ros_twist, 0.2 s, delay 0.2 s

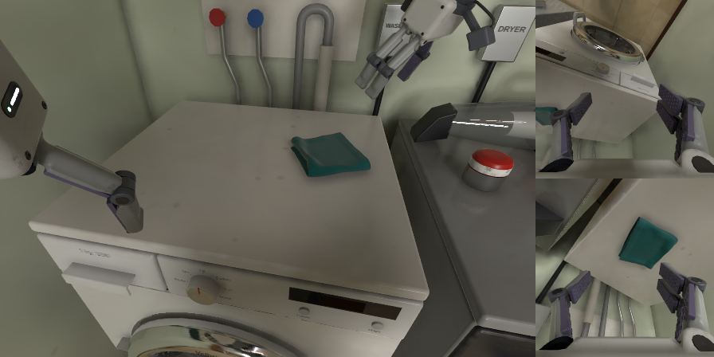R 435 -499 1016, 43 3 -90, -8 100 0, 100. L 344 6 1010, 32 -12 -94, 34 94 0, 99. Camera 130 -48 1167, 68 -44 -59, -55 -84 0

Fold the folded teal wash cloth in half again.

finished: true
